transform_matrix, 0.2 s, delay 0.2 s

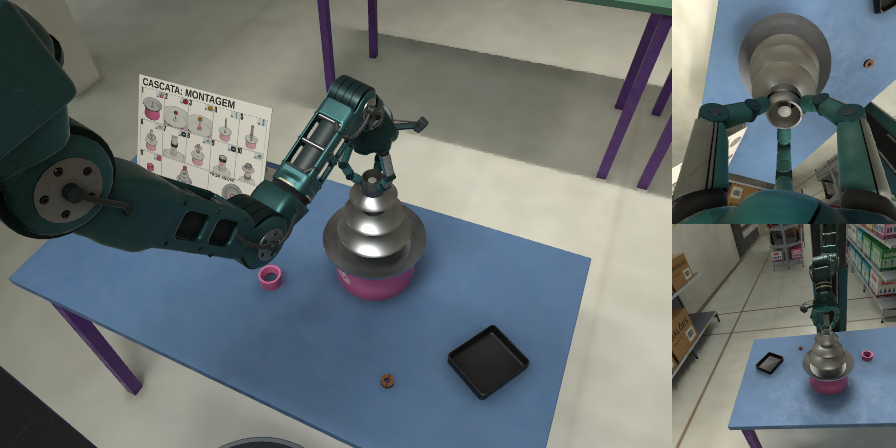R 589 -108 1032, 0 1 -100, -100 5 0, 39, tips 0 -28 151, 25 14 153, -23 13 152. Camera -119 -413 1781, 57 32 -75, 42 -91 -7
matrix: -0.047 -0.999 0.003 0.589 -0.999 0.047 0.007 -0.108 -0.007 -0.002 -1.000 1.032; gripper: 0.039; thumb: 0.000 -0.028 0.151; index: 0.025 0.014 0.153; middle: -0.023 0.013 0.152

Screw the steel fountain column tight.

matrix: 0.383 -0.924 -0.012 0.586 -0.924 -0.383 -0.004 -0.109 -0.001 0.012 -1.000 1.033; gripper: 0.047; thumb: 0.000 -0.033 0.151; index: 0.030 0.017 0.152; middle: -0.029 0.017 0.151
